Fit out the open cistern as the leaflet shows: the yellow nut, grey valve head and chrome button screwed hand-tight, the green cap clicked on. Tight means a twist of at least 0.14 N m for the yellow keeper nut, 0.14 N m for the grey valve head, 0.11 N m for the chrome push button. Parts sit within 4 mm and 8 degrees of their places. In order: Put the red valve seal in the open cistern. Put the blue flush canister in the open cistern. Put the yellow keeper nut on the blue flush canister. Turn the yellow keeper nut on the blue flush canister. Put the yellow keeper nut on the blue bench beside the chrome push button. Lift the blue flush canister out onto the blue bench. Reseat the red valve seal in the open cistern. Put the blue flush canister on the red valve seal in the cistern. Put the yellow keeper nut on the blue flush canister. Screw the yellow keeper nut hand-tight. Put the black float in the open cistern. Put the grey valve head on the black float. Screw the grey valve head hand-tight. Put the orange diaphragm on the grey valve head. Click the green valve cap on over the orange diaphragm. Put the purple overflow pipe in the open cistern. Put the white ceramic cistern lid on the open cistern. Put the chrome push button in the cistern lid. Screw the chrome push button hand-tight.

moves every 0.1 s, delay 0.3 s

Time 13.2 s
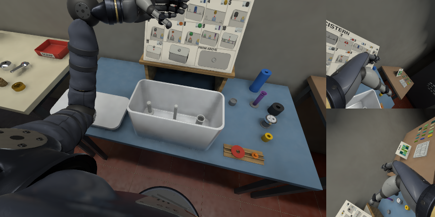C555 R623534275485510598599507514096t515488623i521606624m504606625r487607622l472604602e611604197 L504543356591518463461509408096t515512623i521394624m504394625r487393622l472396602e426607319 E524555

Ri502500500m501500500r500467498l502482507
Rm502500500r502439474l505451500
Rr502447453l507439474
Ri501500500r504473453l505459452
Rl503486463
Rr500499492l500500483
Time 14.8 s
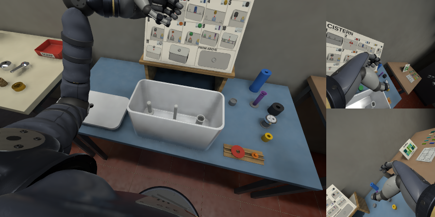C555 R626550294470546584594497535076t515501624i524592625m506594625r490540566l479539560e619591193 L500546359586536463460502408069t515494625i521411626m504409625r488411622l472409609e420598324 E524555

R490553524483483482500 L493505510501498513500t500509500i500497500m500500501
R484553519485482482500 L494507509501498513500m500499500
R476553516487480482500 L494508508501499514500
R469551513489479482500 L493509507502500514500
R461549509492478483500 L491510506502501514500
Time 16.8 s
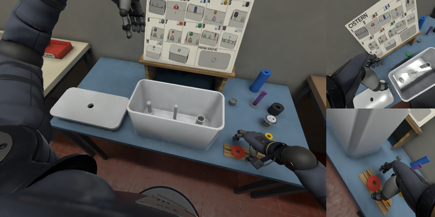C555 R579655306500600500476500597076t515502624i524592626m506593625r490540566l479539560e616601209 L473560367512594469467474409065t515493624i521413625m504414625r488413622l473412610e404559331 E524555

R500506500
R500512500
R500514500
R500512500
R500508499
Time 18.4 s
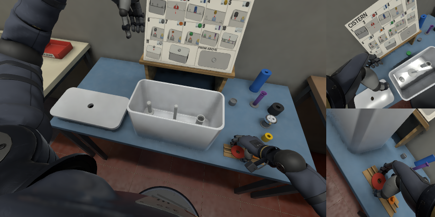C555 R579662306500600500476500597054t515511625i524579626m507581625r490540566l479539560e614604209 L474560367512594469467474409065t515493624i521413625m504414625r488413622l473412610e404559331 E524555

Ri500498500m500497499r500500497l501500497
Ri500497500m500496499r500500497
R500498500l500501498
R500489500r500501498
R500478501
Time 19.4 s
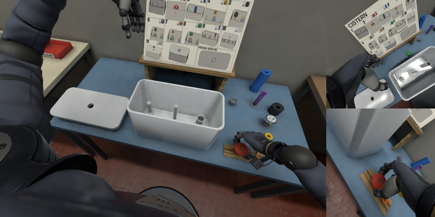C555 R578648307500600500476500597052t515512625i524579625m506580625r490541561l478540555e617599210 L474560367512594469467474409065t515493624i521413625m504414625r488413622l473412610e404559331 E524555

hold
R501500500
hold
R500497500 L500499500500500499500
R497486502 L501496501502502496500e493497496
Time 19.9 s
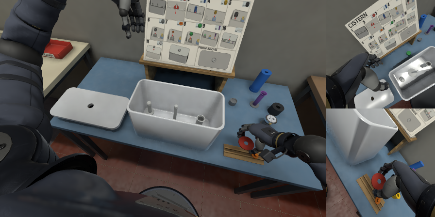C555 R578639307499600500475500597052t515512625i524579625m506580625r490541561l478540555e619597212 L474560367512594469467474409065t515493624i521413625m504414625r488413622l473412610e404559331 E524555

R495471505 L502492501504504491500e485496491
R491457508500500502500 L502488501507506487500e480499487
R487449511500500503500 L502486500509508484500e479505485
R482447515500499504500 L501485499511510483500
R476450518500498505500 L499485498512510483500
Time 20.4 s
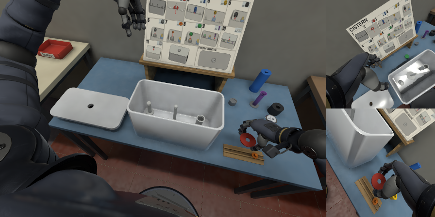C555 R576629309497600500475499597052t515512625i524579625m506580625r490541561l478540555e620595216 L475558368521594473460484410065t515493624i521413625m504414625r488413622l473412610e399559328 E524555

R467458521499496505500 L497485496513510484500
R459467523497495504500 L495485494514510486500
R451480523497494501500 L492487492516509488500
R446490522498493499500 L491489491517508490500
R443499520498492497500 L489491490517506492500
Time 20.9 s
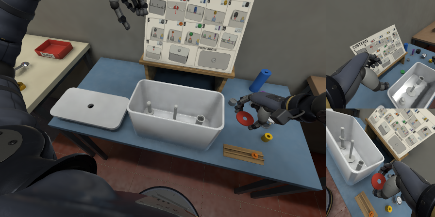C555 R560605319490599498471499596052t515512625i524579625m506580625r490541561l478540555e616594241 L475549367544589489443518420065t515493624i521413625m504414625r488413622l473412610e388562318 E524555

R443505519499492496500 L489492489516504494500
R444511518501492496500 L491493489514502497500
R445514518502492497500 L492493490513501499500
R448518518503493497500 L491494490512498500500
R453521517504493498500 L490495490511495500500
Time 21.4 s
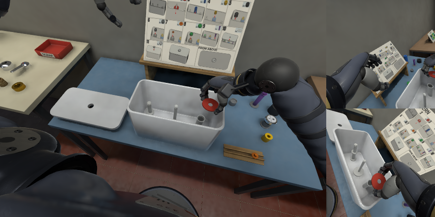C555 R531605330496600494457504590052t515512625i524579625m506580625r490541561l478540555e599594267 L470544362554583510440547436065t515493624i521413625m504414625r488413622l473412610e373550297 E524555

R465522513504494499500 L491496491508494501500
R478520509503497500500 L494497494505495501500
R491513504 L498499497
R498505501
hold
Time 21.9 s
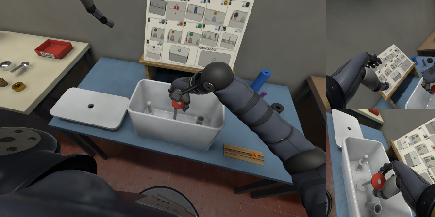C555 R509615338500600498448502585052t515512625i524579625m506580625r490541561l478540555e584597277 L466542358552581528443557441065t515493624i521413625m504414625r488413622l473412610e369533279 E524555

hold
R500505500
R500510501
R501514501
R501516500
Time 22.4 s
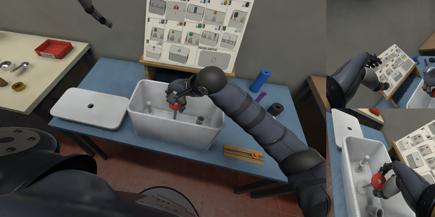C555 R508617338500600499448501585052t515512625i524579625m506580625r490541561l478540555e583598276 L465542358552581529444557441065t515493624i521413625m504414625r488413622l473412610e368532278 E524555

R500522500
R500527500t501505500i499498500
R500529500t500504499i500498500m500498500
R499530498t500504499i500498500
R499523499t499500500i501500500m500501500r500499506l501499504
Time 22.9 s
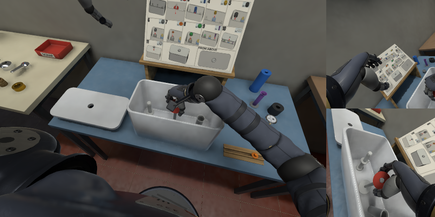C555 R509627339500600499448500585047t515515625i524578625m506577625r490542560l478540555e583602273 L465542358552581529444557441065t515493624i521413625m504414625r488413622l473412610e368532278 E524555

R500516499
R500508500i500501500r500499503
Rr500500501l500500501
R500500500
hold
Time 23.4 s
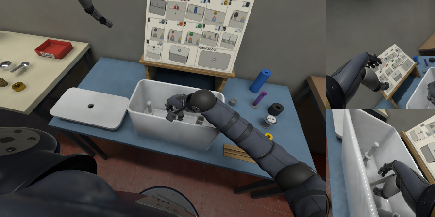C555 R508638339499600499448501585045t515517624i524577625m506577625r490540566l479539559e582607269 L465542358552581529444557441065t515493624i521413625m504414625r488413622l473412610e368532278 E524555

hold
hold
hold
hold
Rt500495500i500505500m500505500
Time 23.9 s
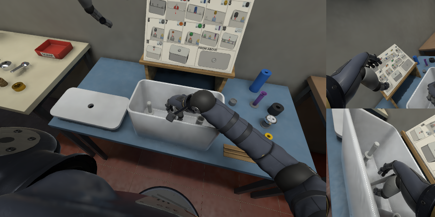C555 R508638339499600499448501585045t515517624i524577625m506577625r490540566l479539559e582607269 L465542358552581529444557441065t515493624i521413625m504414625r488413622l473412610e368532278 E524555

R500497500t500490500i500510500m500510500
R500485500e503492506
R500472500
R500463500
R501459499
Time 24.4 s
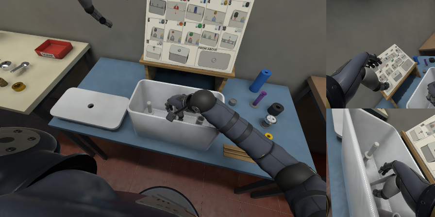C555 R508635339499600499448501585062t515509624i524586625m507586625r490540566l479539559e582605270 L465542358552581529444557441065t515493624i521413625m504414625r488413622l473412610e368532278 E524555

R507456497501499501500
R517455494502499503500
R532460488505498505500
R544467483507498506500
R550471480509498507500
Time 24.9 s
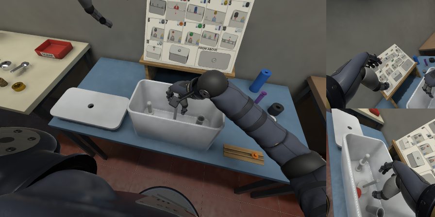C555 R512613337497600501447498585065t515507624i524587625m507587625r490540566l479539559e587597274 L465542358552581529444557441065t515493624i521413625m504414625r488413622l473412610e368532278 E524555

R551473478509499508500
R551475478510499508500
R551475478510500508500
R551475477511501508500
R550475476512501507500
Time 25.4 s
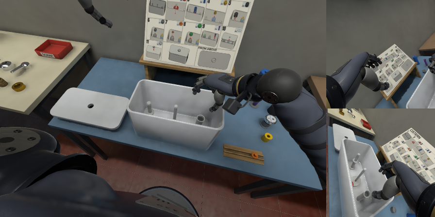C555 R536597328484597517446477581065t515507624i524587625m507587625r490540566l479539559e608596254 L465542358552581529444557441065t515493624i521413625m504414625r488413622l473412610e368532278 E524555

R548475476514502507500
R545475478514502507500
R537481483513502506500
R527488489510502505500
R514495495505501503500
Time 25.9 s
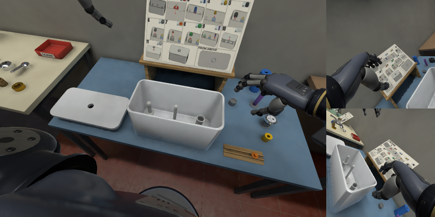C555 R562583316473587540453451574065t515507624i524587625m507587625r490540566l479539559e623590219 L465542358552581529444557441065t515493624i521413625m504414625r488413622l473412610e368532279 E524555

R505499499
hold
hold
B500500499
B500500489
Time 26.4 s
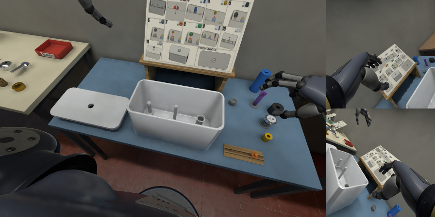C555 R569579313469582549457442569065t515507624i524587625m507587625r490540566l479539559e624587208 L465542358552581529444557441065t515493624i521413625m504414625r488413622l473412610e368532278 E524555

B500500472
R501500500 B500500455
R502500499501501500500 L503500500 B500500444
B500500441
R501500499500500500500 B500500446
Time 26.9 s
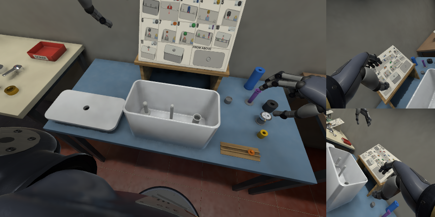C555 R569579313469582548457443570065t515507624i524587625m507587625r490540566l479539559e624587208 L465542358552581529444557441065t515493624i521413625m504414625r488413622l473412610e368532278 E524555

B500500460
B500500478
R498500501 L498500500 B505500494
L497500500 B518500501
R499500502 B534500502
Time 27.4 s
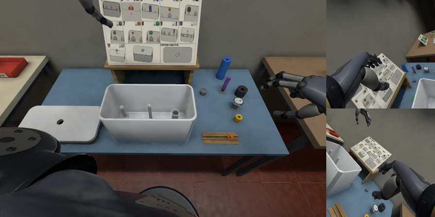C555 R569579313470582549457442570065t515507624i524587625m507587625r490540566l479539559e624587207 L466542358552581529443557441065t515493624i521413625m504414625r488413622l473412610e368532279 E524555

B546500501
B550500501
L502501503 B545500500
R499499498 B533500500
B517500500
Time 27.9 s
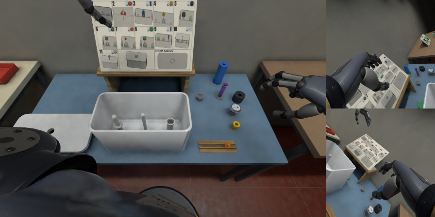C555 R569579313470582549457443570065t515507624i524587625m507587625r490540566l479539559e624587207 L465542358552581529444557441065t515493624i521413625m504414625r488413622l473412610e368532278 E524555

B504500505
B499500515
B499500528
B500500540
R499501503 L499501503 B500500551
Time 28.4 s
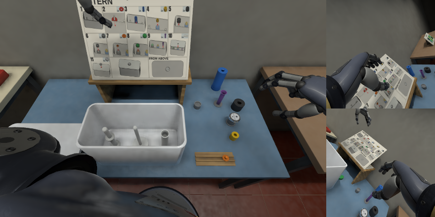C555 R569579314470582549457442569065t515507624i524587625m507587625r490540566l479539559e624587208 L465542358552581529443557441065t515493624i521413625m504414625r488413622l473412610e368532279 E524555

B500500560
L498499498 B500500568
R499499499 B500500573
L499500499 B500500577
B500500578
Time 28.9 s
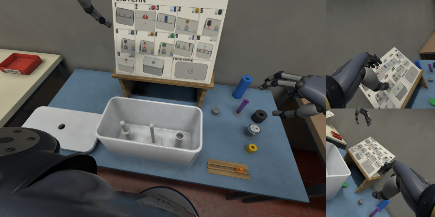C555 R569579314470582549457442570065t515507624i524587625m507587625r490540566l479539559e624587208 L465542358552581529444557441065t515493624i521413625m504414625r488413622l473412610e368533278 E524555

R500500500500499500500 B500500577
B500500574
B500500569
B500500561
L501500500 B500500552
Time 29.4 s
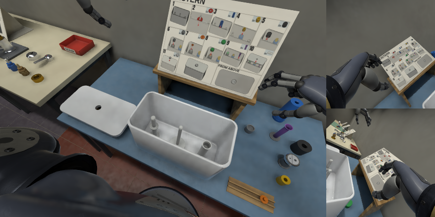C555 R569579314469582549456442569065t515507624i524587625m507587625r490540566l479539559e624587208 L465542358552581529444557441065t515493624i521413625m504414625r488413622l473412610e368533278 E524555

B500500542
L502500500 B500500531
R501500499500501500500 B500500519
hold
R502500499 L502500500
